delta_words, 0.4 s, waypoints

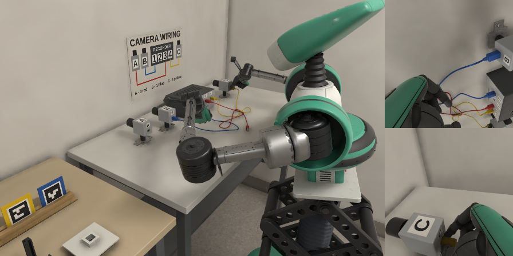R 231 545 1693, -52 76 39, 59 -1 81, 1, tips 13 36 123, 15 60 126, 7 45 63, -10 42 57, -22 41 51. L 41 476 1193, 26 2 96, -5 -100 3, 15, tips 15 -26 124, 15 -68 125, 6 -43 74, -10 -40 66, -22 -40 60. Base. Camera 612, 0 43 90, 100 0 0

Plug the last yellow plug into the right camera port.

R right 4 down 1 tipaway 0 close 1t507528487i507467483r500500500l500500500 L left 2 down 1 away 1 tipaway 0 open 1t500501500i500500500m500500499r500500499l500501499 B500500501
